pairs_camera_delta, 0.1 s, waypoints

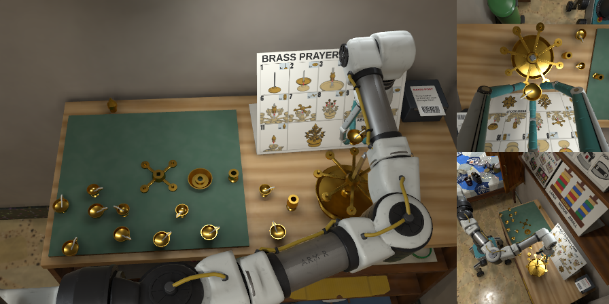R 318 -40 1213, -4 56 83, -90 -38 22, 38, tips 0 -26 200, 21 12 200, -22 12 199. Base. Camera 1183, 3 -55 -83

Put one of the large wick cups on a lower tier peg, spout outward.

position x=+58 y=+12 z=-11 rotation rx=+0.0 ry=+2.2 rz=+2.1 grip=-3 thumb thumb_x=+0 thumb_y=+1 thumb_z=+0 index index_x=-1 index_y=+0 index_z=+0 middle middle_x=+1 middle_y=+0 middle_z=+0 | base forward=+0 left=+0 turn_left=+0.0
